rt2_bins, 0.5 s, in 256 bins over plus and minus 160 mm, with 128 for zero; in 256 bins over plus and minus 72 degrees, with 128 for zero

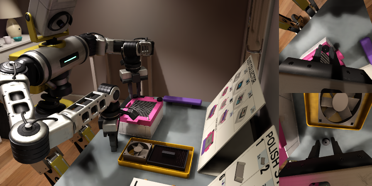R 338 -120 815, 0 0 -100, 36 -93 0, 36. L 323 128 898, 0 0 -100, 77 64 0, 23. Base. Camera 710 -734 1351, -35 83 -43, 93 36 -6

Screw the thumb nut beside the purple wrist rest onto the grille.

0 128 128 128 128 128 128 172 128 128 128 128 128 127 169 128 128 128
